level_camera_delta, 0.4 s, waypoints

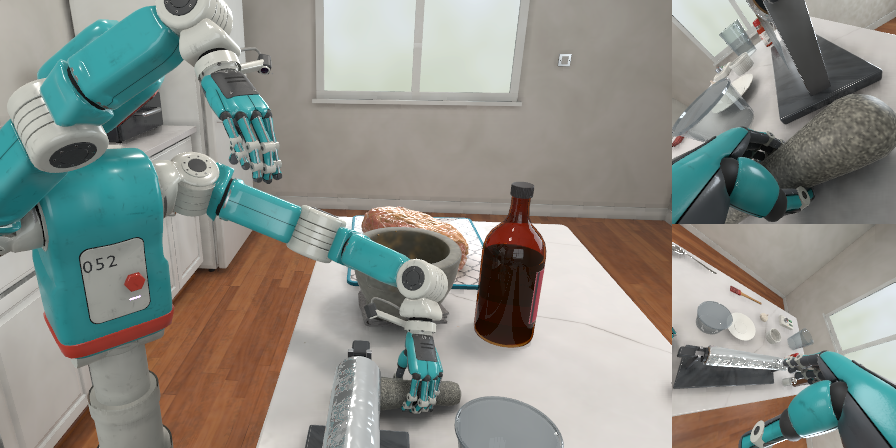R -83 128 500, 0 100 0, 63 0 -78, 63, tips 10 -8 81, 14 69 82, 3 70 83, -8 70 80, -19 69 68. L 94 483 582, -31 95 -2, -26 -7 96, 31, tips 10 -9 82, 13 -49 83, 2 -51 82, -8 -52 80, -18 -59 72. Camera 500, 0 36 93, 100 0 0

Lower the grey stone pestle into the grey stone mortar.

R500500500 L500500501500500500483t507456474i500528487m501512497r500507499l499505501
